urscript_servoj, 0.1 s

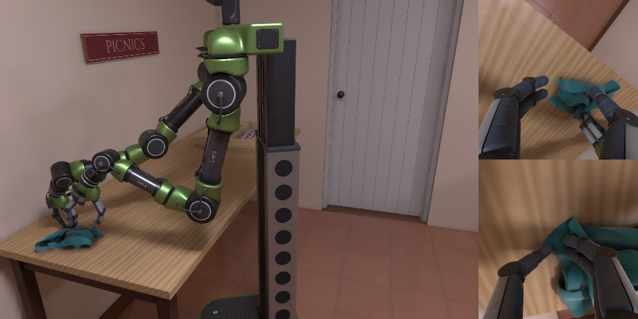R joints -19 43 44 -30 -67 -124, 707 -56 21, -10 0 -99, -85 52 9, 18, tips 0 -18 145, 12 17 147, -12 17 147. L joints -14 8 113 -11 -76 -167, 565 122 123, 11 0 -99, 99 0 11, 64, tips 0 58 146, 12 -23 147, -12 -23 147. Torso joints 638. Base. Camera 165 1263 726, -10 -93 -34, -99 12 -3
servoj([-0.3294, 0.7432, 0.7675, -0.5293, -1.1763, -2.1609]) # right
rq_move(218) # right
set_thumb([0.000, -0.018, 0.145]) # right
set_index([0.012, 0.017, 0.147]) # right
set_middle([-0.012, 0.017, 0.147]) # right
servoj([-0.2525, 0.1351, 1.9792, -0.1891, -1.3261, -2.9202]) # left
rq_move(125) # left
set_thumb([0.000, 0.058, 0.146]) # left
set_index([0.012, -0.023, 0.147]) # left
set_middle([-0.012, -0.023, 0.147]) # left
set_torso([0.638])
set_base([0.000, 0.000, 0.0000])

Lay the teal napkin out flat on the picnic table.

servoj([-0.3302, 0.7478, 0.7515, -0.5326, -1.1669, -2.1536]) # right
rq_move(216) # right
set_thumb([0.000, -0.018, 0.146]) # right
set_middle([-0.012, 0.017, 0.146]) # right
set_index([0.012, -0.024, 0.147]) # left
set_middle([-0.012, -0.024, 0.147]) # left
set_base([0.000, 0.000, 0.0003])
